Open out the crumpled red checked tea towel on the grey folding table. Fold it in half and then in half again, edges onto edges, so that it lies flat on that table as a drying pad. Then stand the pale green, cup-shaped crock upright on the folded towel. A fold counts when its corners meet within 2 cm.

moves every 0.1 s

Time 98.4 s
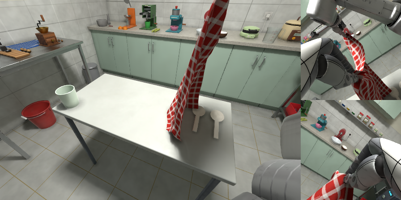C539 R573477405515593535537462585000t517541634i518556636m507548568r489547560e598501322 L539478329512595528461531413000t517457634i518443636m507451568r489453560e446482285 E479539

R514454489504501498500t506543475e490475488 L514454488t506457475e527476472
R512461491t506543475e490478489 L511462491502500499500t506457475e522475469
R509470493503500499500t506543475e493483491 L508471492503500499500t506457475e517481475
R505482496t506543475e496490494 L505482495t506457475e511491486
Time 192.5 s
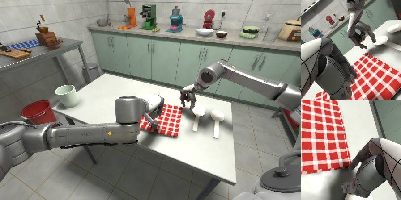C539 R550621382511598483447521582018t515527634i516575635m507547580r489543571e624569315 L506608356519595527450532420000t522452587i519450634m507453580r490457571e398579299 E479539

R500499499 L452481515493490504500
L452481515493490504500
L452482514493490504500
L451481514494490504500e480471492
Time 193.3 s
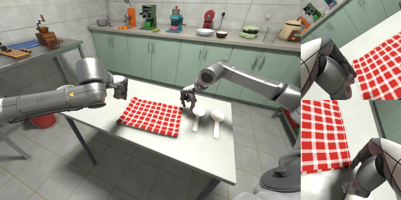C539 R550621382511598483447521582018t515527634i516575635m507547580r489543571e625569315 L466594369504599511472511405000t522452587i519448635m507453580r490457571e381557292 E479539

L481491506498496502500
L491496502
hold
hold
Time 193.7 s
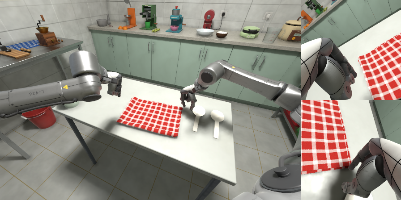C539 R550621382511598483447521582018t515527634i516575635m507547580r489543571e625569315 L461592371502600509476509403000t522452587i519448635m507453580r490457571e380555292 E479539

hold
hold
R500504503
R500510507
R500515509
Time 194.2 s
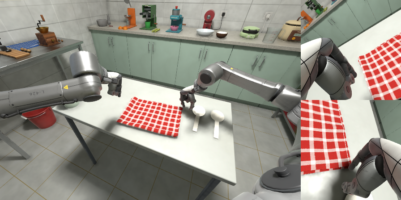C539 R550624384511598482447521582018t515527634i516575635m507547580r489543571e624570316 L461592371502600509476509403000t523452587i519448635m507453580r490457571e380555292 E479539

R500517509
R499515505
R499510501
R499505499
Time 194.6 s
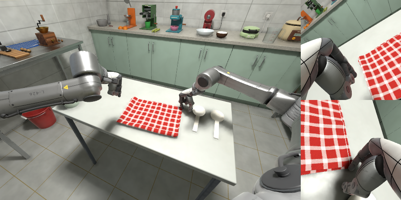C539 R550630386511598483447521582018t515527634i516575635m507547580r489543571e622574317 L461592371502600509476509403000t522452587i519448635m507453580r490457571e380555292 E479539

R498502499
R496502500
R495501500
R495499500
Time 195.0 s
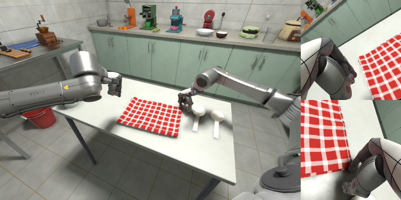C539 R549630387511598483447521582017t515527634i516572635m507547580r489543571e621575318 L461592371502600509476509403000t522452587i519448635m507453580r490457571e380555292 E479539

R496495499i500504501
R498490498e498502502
R501485496
R506483490i500499500
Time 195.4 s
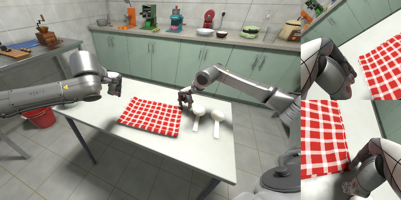C539 R549626386511598483447521582018t515527634i516576636m507547580r489543571e621574318 L461592371502600509476509403000t522452587i519448635m507453580r490457571e380554291 E479539

R511481484i500499500
R512483481
R510486484
R505492491
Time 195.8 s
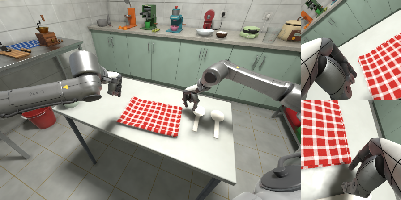C539 R553620380512598483447520582018t515527634i517575636m507547580r489543571e627567313 L461592371502600509476509403000t522452587i519448635m507453580r490457571e380554292 E479539

L499499499
R500499498
hold
R499499499
R493499504499500500500
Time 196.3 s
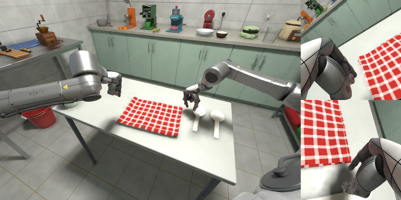C539 R553620379511598483447521582018t515527634i517575636m507547580r489543571e627567312 L461592371502600509476509403000t522452587i519448635m507453580r490457571e380554292 E479539

R486500510498500499500
R477501517497500498500
R471502521496500497500
R468502523496500496500
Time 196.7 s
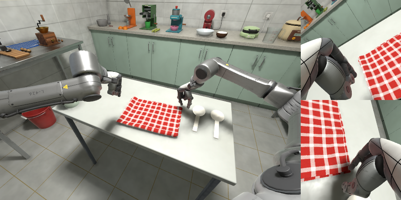C539 R545621386513597478448526581018t515527634i517575636m507547580r489543571e618572322 L461592371502600509476509403000t523452587i519448635m507453580r490457571e380554292 E479539

R469503522496500496500
R475507517497500497500
R483511511
R492511505500500500500
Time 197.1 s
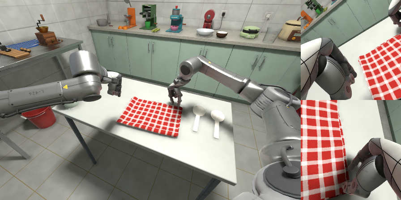C539 R535624394518595472449533580018t515527634i517575636m507547580r489543571e605576332 L461592371502600509476509403000t522452587i519448635m507453580r490457571e380554291 E479539

R497509501
R500505499
hold
R499499499
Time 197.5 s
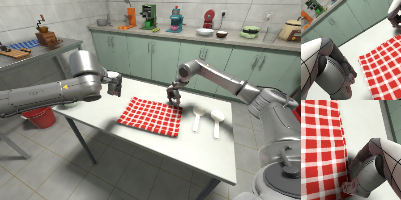C539 R534627394517595473449532580018t515527634i517575636m507547580r489543571e604577332 L461592371502600509476509403000t522452587i519448635m507453580r490457571e380554291 E479539

hold
hold
R500501499
R500504499
R500506499
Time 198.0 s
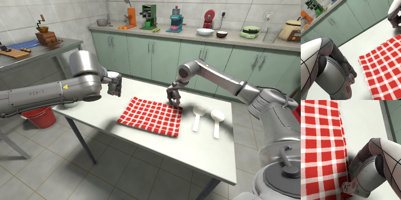C539 R534628394517595473449532580018t515527634i517575636m507547580r489543571e604578332 L461592371502600509476509403000t522452587i519448635m507453580r490457571e380554292 E479539

R499506499
R499504499
R498503499
R497502500
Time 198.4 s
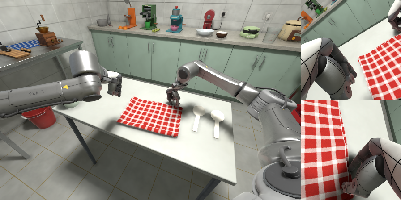C539 R534630395517595473449532580016t515527634i517572635m507547580r489543571e604579333 L461592371502600509476509403000t522452587i519448635m507453580r490457571e380554292 E479539

R495502500i499503500
R494502500i499505500
R494501500i499506501
R496500500i499507501
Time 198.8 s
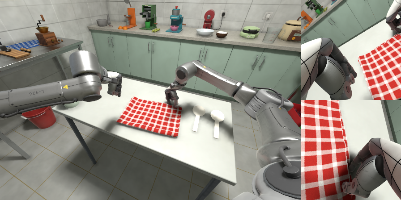C539 R532630396517595473449532580016t515527634i516571634m507547580r489543571e602579334 L461592371502600509476509403000t522452587i519448635m507453580r490457571e380554292 E479539

R497501500i499508502
R498501500
Ri499509502
hold
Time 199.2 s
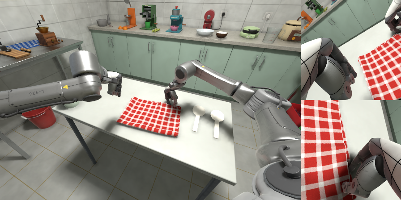C539 R531630396517595473449532580017t515527634i516573635m507547580r489543571e601579334 L461592371502600509476509403000t522452587i519448635m507453580r490457571e380554292 E479539

Ri499509501
Ri499509501
R500499498i499510501
R500496498
R500491498
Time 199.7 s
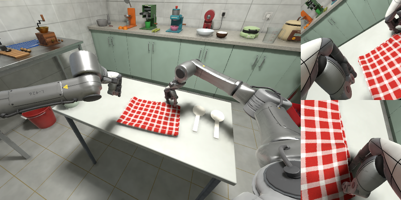C539 R531629396517595473449532580020t515527634i516580636m507547580r489543571e602579334 L461592371502600509476509403000t522452587i519448635m507453580r490457571e380554292 E479539

R500487498
R504484494501500500500i500497500
R508484490502500501500i501494499e511497493
R515484483504500502500i501493499
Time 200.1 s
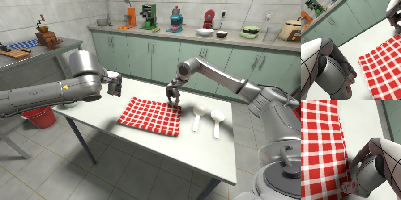C539 R533623393516595475448530580019t515527634i516578636m507547580r489543571e605576333 L462592371502600509476509403000t522452587i519448635m507453580r490457571e380554291 E479539

R521485478505500503500
R525487476505500504500
R526490477504500503500
R528496480502500502500
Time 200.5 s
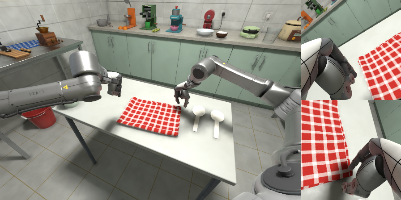C539 R544618384512598483447521582018t515527634i517575635m507547580r489543571e618572322 L461592371502600509476509403000t523452587i519448635m507453580r490457571e380555292 E479539

R529501483501500501500
R525503487
R518503491
R509502495
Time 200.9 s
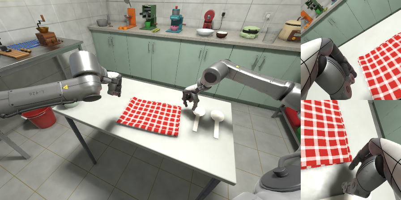C539 R553620380511598483447520582018t515527634i517575635m507547580r489543571e627567313 L461592371502600509476509403000t522452587i519448635m507453580r490457571e380555292 E479539

hold
hold
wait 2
Lt499501510i498485503m500499505r500500501
Lt495514535i498455503m499486525r499499514
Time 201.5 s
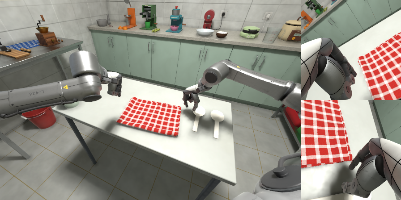C539 R553620380511598483447521582018t515527634i517575635m507547580r489543571e627566312 L461592371502600509476509403000t522452592i518442636m507452583r490457572e380555292 E479539

R500499499 Lt489542545i501429491m498450541r497475542
Lt486573526i504426477m499420530r495426546
Lt488574496i507450474m501421507r498410524
Lt494546486r501431499
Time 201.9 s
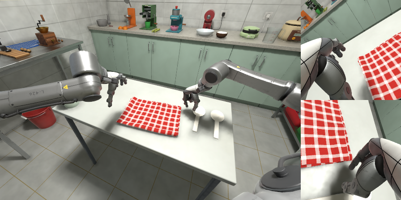C539 R553620380511598483447521582018t515527634i517575635m507547580r489543571e627566312 L461592371502600509476509403104t507524626i522363616m506370618r486380620e380555292 E479539

Lt498520487i504491492m501479491r504470490
Li502497497r503485492
hold
R500497498 L498499499t500496504i500503503m500501502r500499501
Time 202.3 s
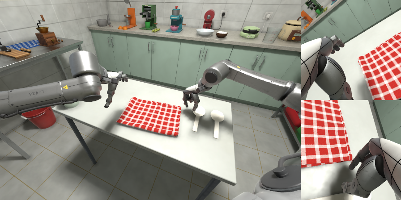C539 R553620380511598483447521582018t515527634i517575635m507547580r489543571e627566312 L461592371502600509476509403104t506538616i525358612m506358612r489357609e380555292 E479539

R502494498501501500500 L492498502499499500500t501489510i500506507m500505506r500507507
R505491497502502501500 L483497505499497500500i500509509m500509509r500511510
R508486496503504502500 L472496509499495500500t501492505i500511509m500511509r500511509
R511482496503505502500 L463495512499494500500i500507505m500506505r500506504
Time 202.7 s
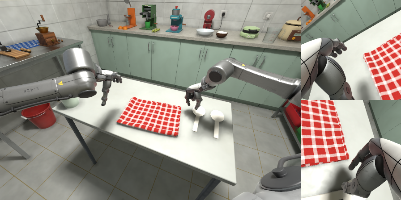C539 R556616379509599485450517585018t515527634i517575635m507547580r489543571e629563310 L453591374502600507480507402104t507527626i524368622m506368622r489370620e378554290 E479539

R514478495504506502500 L456494515499493500500i500506504m500505504r500504503
R515477495504507502500 L453493517499492500500t499500500i501500500m500499500
R515477495504507502500e509478484 L453493517499492501500t499498501i500502501m500501500e492492493
R515476495504507502500 L452494517499492501500t500501499i500501501m500503502e494491494
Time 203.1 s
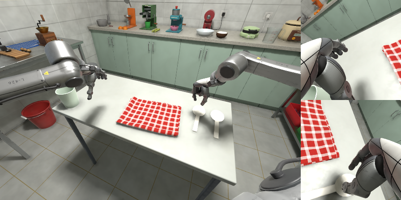C539 R562607378505599491458510590018t515527634i517575635m507547580r489543571e634552302 L433589382501600505491505401104t507525627i525371624m506369623r489372622e373551286 E479539

R515477494504507502500 L453495517499492501500t499501500i500501501m500501501
R515476494504506502500e505463480 L453495516499492500500t499497502i500503502m500503502
R515478494504506502500e502463480 L457498515499493500500t500500499i500499500m501500500
R513480494504505501500e503483484 L460501514500494500500t500496501i500503502m500503502
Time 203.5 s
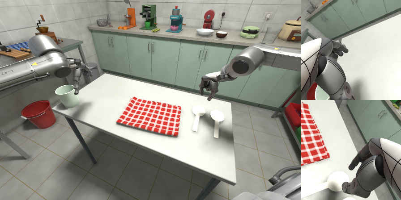C539 R568597376501600497466504594018t515527634i517575635m507547580r489543571e636536294 L415588389501600503502503400104t507525627i525372625m507372625r489372622e371549284 E479539

R513481493504505501500e509512485 L460504515500494501500t500499499i500502502m500503503r500503502
R517479492504506501500 L457505517499493501500t500501499i500501500m500500501r499500500
R519477492504507501500 L456505518499492501500i500499499
R518476492504507501500 L454505517500492500500i500498499r500498499
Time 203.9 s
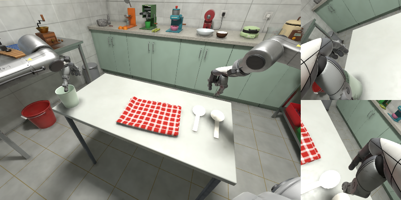C539 R575588374499600503475497597018t515527634i517575635m507547580r489543571e641546286 L397590397500600501512501401104t507525626i525374626m506372627r488372622e372549285 E479539

R516477492504507500500 L454506516500493500500
R515478492503506500500 L457506516500493501500
R513483493502505500500 L466505513500494501500
R510488495502504500500 L476503509500496501500
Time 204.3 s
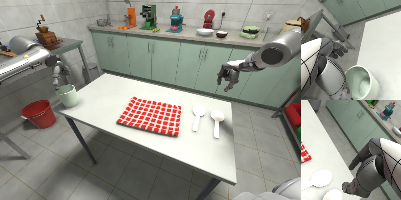C539 R581581372498600508483492598018t515527634i517575635m507547580r489543571e643553281 L381593403501600499521499402104t507525626i525373626m507372626r489372622e377551289 E479539

R505492497 L485501505501497501500
hold
R500498498
hold
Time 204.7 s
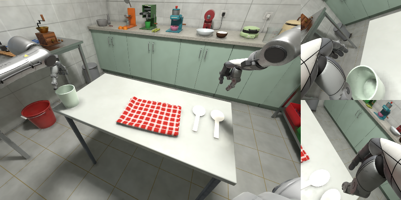C539 R582579371499600508484491598018t515527634i517575635m507547580r489543571e644554281 L378593404500600500523500403104t507525626i525373626m507372626r489372622e379551291 E479539

hold
hold
L500507499
L500516499e502506503
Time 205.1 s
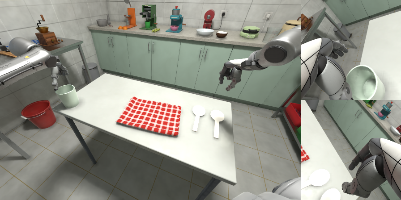C539 R582579371499600508484492598018t515527634i517575635m507547580r489543571e644554281 L378595405500600500522500403104t507525626i525373626m507372626r489371622e378552291 E479539

L500525499
L500527499
L500529498
L500527498
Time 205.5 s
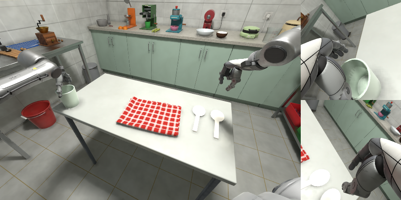C539 R582579371499600508484492598018t515527634i517575635m507547580r489543571e644554281 L378607405500600500523500403104t507525626i525373626m507372626r489371622e378557290 E479539

L500525498
L500522499
L500516499
L500511498
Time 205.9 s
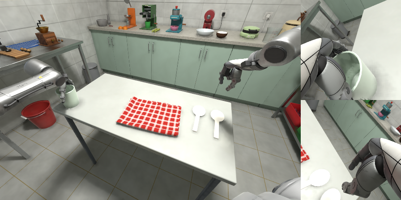C539 R582579371499600508484492598018t515527634i517575635m507547580r489543571e644554281 L378616405500600500522500403104t507525626i525373626m507372626r489371622e379563290 E479539

hold
hold
L500499499
hold
Lt500498501i500503502m500503502r500503502
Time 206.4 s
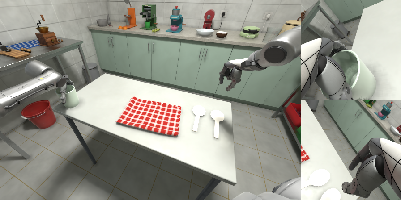C539 R582579371499600508484492598018t515527634i517575635m507547580r489543571e644554281 L378617405500600500522500403104t507525626i525373626m507372626r489371622e379563290 E479539

Lt501495502i500506504m500506504r500506504
Lt501495501i500506504m500506504r500506504
Li500506504m500506504r500506504
Lt500497500i500506503m500506503r500506503
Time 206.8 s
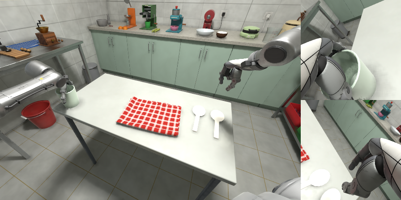C539 R582579371499600508484492598018t515527634i517575635m507547580r489543571e644554281 L378617405500600500522500403104t508520627i525379630m506378631r489378626e379563290 E479539

Lt500496502i500506503m500506503r500506503
Lt500496503i500506503m500506503r500505503
Lt500496503m500505502r500504503
L499499498t500496502i500498499m500505501r500504502
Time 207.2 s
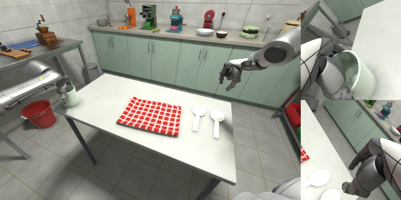C539 R582579371499600508484492598018t515527634i517575635m507547580r489543571e644554281 L378616405500600500522500403104t508517630i525384633m506386634r489384630e379563290 E479539

Lt500501500m500505501r500506501
Lt500501499r500506500
Lm500505501r500505500
Lm500505500r500505500
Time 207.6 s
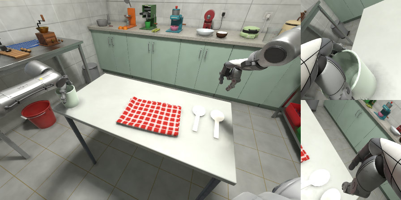C539 R582579371499600508484492598018t515527634i517575635m507547580r489543571e644554281 L378616405500600500523500403104t508517629i525382632m506391635r489391631e379563290 E479539

Lm500505500r500505500
Lm500504500r500505500
Lm500505500r499505500
Lt500491503i500506502m500503500r499497500
Lt500480504i500512503m500505500
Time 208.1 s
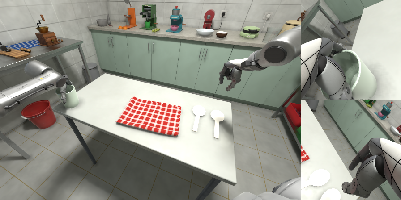C539 R582579371499600508484492598018t515527634i517575635m507547580r489543571e644554281 L378617405500600500522500403104t508516629i525383632m506396635r488398631e379563290 E479539

Lt500471505i499516504m500508500r500496500
Lt499477503m500511500
L500498499t498478504i499515505m500518499r500502500
L500495499t497480504m500519499r500505500
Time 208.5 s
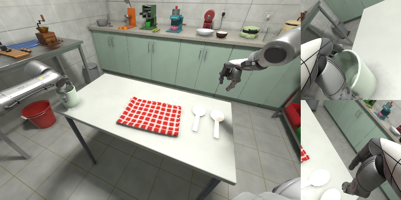C539 R582579371499600508484492598018t515527634i517575635m507547580r489543571e644554281 L378616405500600501523501403095t510504633i525390634m506396636r488394631e379563290 E479539

L500490498t497480503m500518499
L500482498t498474503i498518504m500514498
L500475498t498472504m501512499
L500472498t498473503e502484504
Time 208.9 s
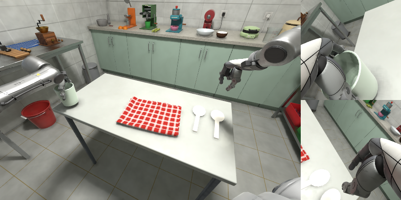C539 R582579371499600508484492598018t515527634i517575635m507547580r489543571e644554281 L379610405500600501523501403099t509508632i526388635m506398636r488398631e379560290 E479539

L500474498t498474503m500513498e503485505
L500477499t497474503e504489505
L499485498t497475503m500514498e503492505
L499492498t497476503m500514499
